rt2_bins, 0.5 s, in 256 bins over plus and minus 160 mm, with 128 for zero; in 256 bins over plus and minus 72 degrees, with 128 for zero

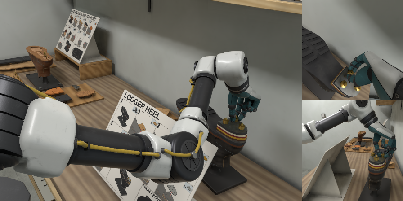R 513 -632 237, -1 0 -100, 72 -70 -1, 10, tips 17 34 124, 23 60 125, 6 58 125, -10 40 60, -21 40 54. Base. Camera -267 -396 658, 90 4 -44, 7 -100 4

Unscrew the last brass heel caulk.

0 129 128 128 128 128 204 255 127 127 128 128 128 128 128 128 128 128 128 127 128 129 126 128 128 128
